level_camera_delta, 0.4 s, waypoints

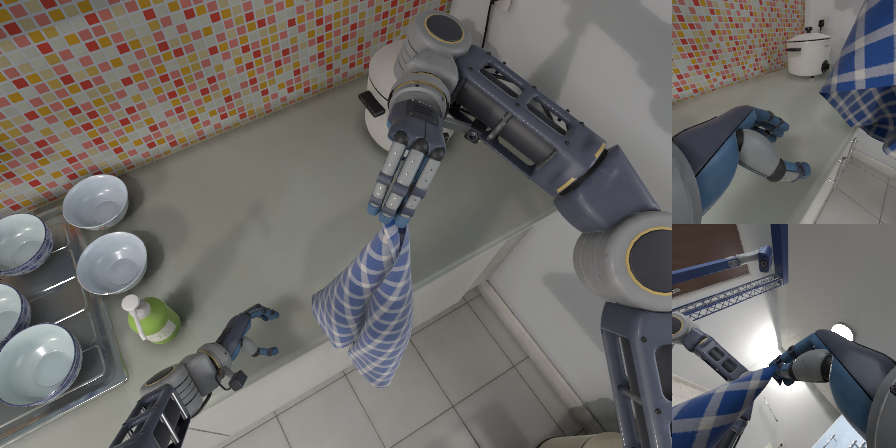R 59 359 208, -36 53 -77, 3 -82 -58, 0, tips 11 38 105, 18 40 105, 3 41 106, -10 39 103. L -126 816 208, 70 71 11, 9 7 -99, 52, tips 12 -7 104, 18 -72 105, 4 -72 105, -11 -72 102. Camera 1759, 0 88 48, 100 0 0

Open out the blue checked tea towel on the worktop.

R500500500500500500500t509542471i496475484m502487492r500500500 L552522497490540461501t500500500i500499500m500500500r500500500
